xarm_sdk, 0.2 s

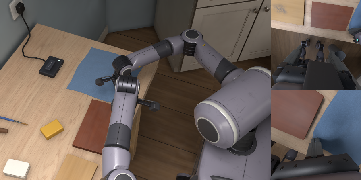R 491 -221 15, -1 0 -100, 66 -75 0, 2. L 403 -11 190, 0 0 -100, 0 -100 0, 94. Camera 217 584 1215, 16 -58 -80, -94 -34 6
right.set_servo_cartesian([491.1, -221.2, 14.9, -179.8, 0.4, 41.6])
right.set_gripper_position(21)
left.set_servo_cartesian([403.2, -10.8, 190.2, 180.0, 0.0, 0.0])
left.set_gripper_position(850)

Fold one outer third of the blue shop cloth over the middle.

right.set_servo_cartesian([500.8, -236.1, 35.9, -179.8, 0.4, 38.1])
right.set_gripper_position(47)
left.set_servo_cartesian([403.3, -11.0, 190.2, 180.0, 0.0, 0.0])
